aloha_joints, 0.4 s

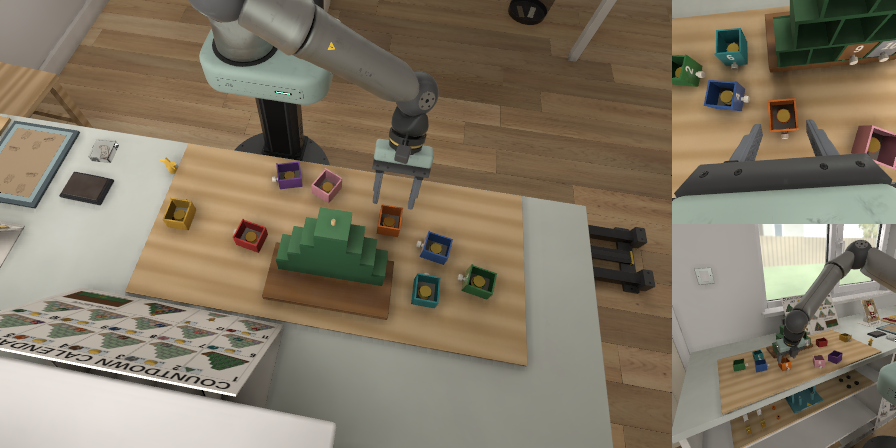R joints -15 55 59 109 -90 65 120, 399 418 74, 47 0 -88, 1 -100 0, 63. Torso joints 475. Base. Camera 855 366 819, -45 -7 -89, -18 98 2
[-0.269, 0.964, 1.037, 1.910, -1.576, 1.142, 2.099, 0.57, 0.475, 0.000, 0.000, 0.000]

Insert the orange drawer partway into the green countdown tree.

[-0.272, 0.971, 1.032, 1.909, -1.585, 1.139, 2.106, 0.57, 0.475, 0.000, 0.000, 0.000]
